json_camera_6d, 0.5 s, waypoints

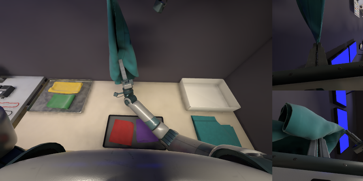R -97 -178 598, -23 -95 -22, 23 16 -96, 4. L -79 -387 333, -73 -42 54, -67 61 -42, 3. Base. Camera 848, 0 -57 -82
{"right": {"position": [-0.097, -0.178, 0.598], "rotation": [-0.945, 0.270, -0.184, 0.233, 0.162, -0.959], "gripper": 0.004}, "left": {"position": [-0.079, -0.387, 0.333], "rotation": [0.157, 0.667, 0.728, -0.669, 0.614, -0.418], "gripper": 0.003}, "base": [0.000, 0.000, 0.000]}

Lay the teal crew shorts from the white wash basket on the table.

{"right": {"position": [-0.072, -0.165, 0.593], "rotation": [-0.872, 0.360, -0.332, 0.360, 0.010, -0.933], "gripper": 0.006}, "left": {"position": [-0.083, -0.383, 0.341], "rotation": [0.246, 0.674, 0.696, -0.658, 0.643, -0.391], "gripper": 0.002}, "base": [0.000, 0.000, 0.000]}
